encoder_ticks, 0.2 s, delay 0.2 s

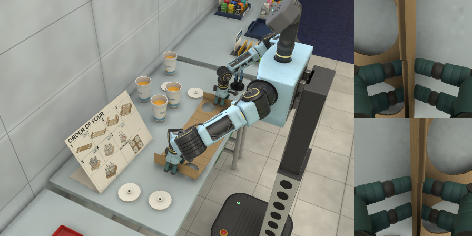R joints 44 59 -84 101 -124 64 139, 382 -283 23, 0 -4 -100, -1 100 -4, 0, tips 19 -6 108, 19 7 108, -19 7 108, -19 -6 108. L joints 65 57 -110 101 -118 56 146, 380 283 22, 0 5 -100, 0 100 5, 0, tips 19 6 108, 19 -7 108, -19 -6 108, -19 6 108. Torso joints 846. Base. Camera -152 1249 1325, 36 -66 -66, -88 -48 0
2550,2715,1091,3194,641,2781,3631,0,19,-6,108,19,7,108,-19,7,108,-19,-6,108,2783,2700,798,3196,710,2685,3708,0,19,6,108,19,-7,108,-19,-6,108,-19,6,108,846,0,0,2048

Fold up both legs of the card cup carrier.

2644,2620,1096,3325,582,3109,3800,0,19,3,100,19,-7,96,-19,-7,96,-19,7,96,2881,2597,826,3318,700,2997,3884,0,19,-3,101,19,8,96,-19,7,96,-19,-7,95,846,0,0,2048
